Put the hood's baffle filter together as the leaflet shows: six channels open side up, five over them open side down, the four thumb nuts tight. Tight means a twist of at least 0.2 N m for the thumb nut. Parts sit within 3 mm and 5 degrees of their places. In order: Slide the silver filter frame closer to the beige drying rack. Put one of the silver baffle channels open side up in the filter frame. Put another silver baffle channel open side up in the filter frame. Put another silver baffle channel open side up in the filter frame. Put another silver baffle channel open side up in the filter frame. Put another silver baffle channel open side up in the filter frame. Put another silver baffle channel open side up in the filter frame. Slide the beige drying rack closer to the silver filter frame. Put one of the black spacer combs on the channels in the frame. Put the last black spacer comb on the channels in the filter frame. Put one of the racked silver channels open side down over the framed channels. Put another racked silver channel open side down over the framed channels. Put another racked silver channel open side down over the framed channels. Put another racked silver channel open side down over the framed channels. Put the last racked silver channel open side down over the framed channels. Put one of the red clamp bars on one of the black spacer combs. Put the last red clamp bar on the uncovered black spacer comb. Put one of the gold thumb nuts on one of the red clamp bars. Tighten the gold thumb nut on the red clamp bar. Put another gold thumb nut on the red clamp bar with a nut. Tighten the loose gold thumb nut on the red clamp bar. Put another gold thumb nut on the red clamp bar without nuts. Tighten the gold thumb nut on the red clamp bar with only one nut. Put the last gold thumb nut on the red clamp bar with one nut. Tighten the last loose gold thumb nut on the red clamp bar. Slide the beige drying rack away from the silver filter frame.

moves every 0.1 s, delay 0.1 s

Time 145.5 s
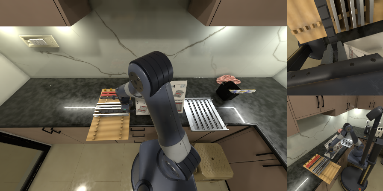C551 R470664343499600500496500600015e507539301 E500552

R556493494
R557495497
R556496499
R556496500
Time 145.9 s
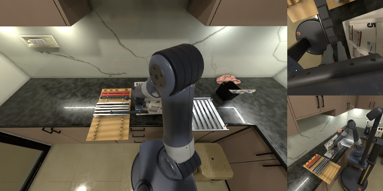C551 R497660339500600500497500600015e520532296 E500552

R555496501
R555497501
R556498502
R555498503
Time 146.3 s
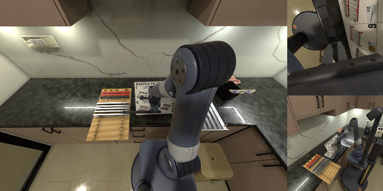C551 R521659339499600500497500600015e532529294 E500552

R554498504
R555499503
R556500502
R556499501
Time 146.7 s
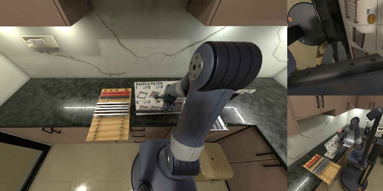C551 R541658340499600500497500600015e542529294 E500552

R555498502
R556497502
R556497501
R556499501
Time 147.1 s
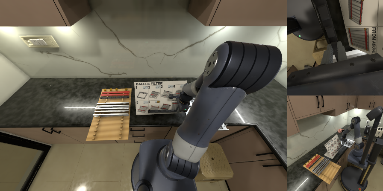C551 R565658340500600501497499600015e552530294 E500552

R557502501
R556503501
R556503501
R557503502
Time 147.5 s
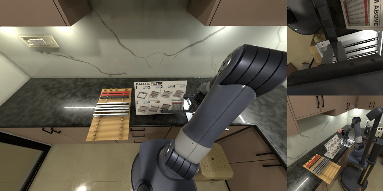C551 R592658341500600501497499600015e563533296 E500552

R557502502
R555502503
R555504504
R555506506
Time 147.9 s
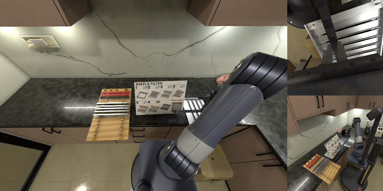C551 R616659341500600500497499600015e576540299 E500552

R555506508
R553508511
R551509515
R546512523
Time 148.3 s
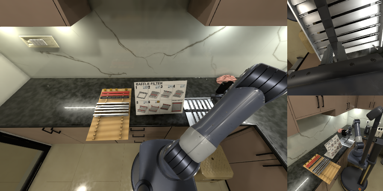C551 R637662344500600500497500600015e590551303 E500552

R541514532
R528517541
R515518548
R501517550
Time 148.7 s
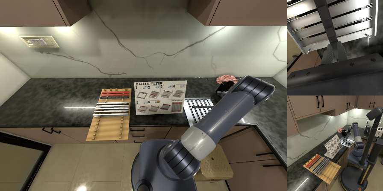C551 R657668356500600500497500600015e600569312 E500552

R491516550
R485514548
R482511543
R484508531
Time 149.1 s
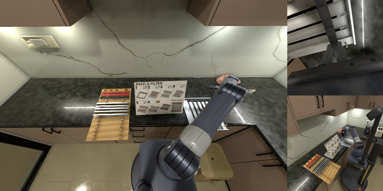C551 R657675377500600500497500600015e600587323 E500552

R488505519
R494501507
hold
R499499499
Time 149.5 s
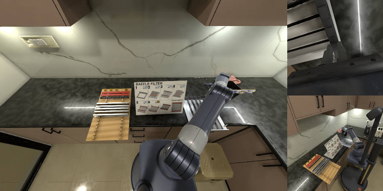C551 R651679390500600500497500600015e598595328 E500552

hold
hold
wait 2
R498498498
hold
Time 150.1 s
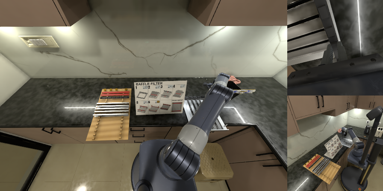C551 R651679390500600500497500600015e598595328 E500552

hold
hold
R500500495
R499500490
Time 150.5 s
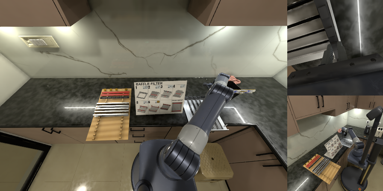C551 R650679389500600500497500600015e597594328 E500552

R499500488
R499499489
R499500493
hold
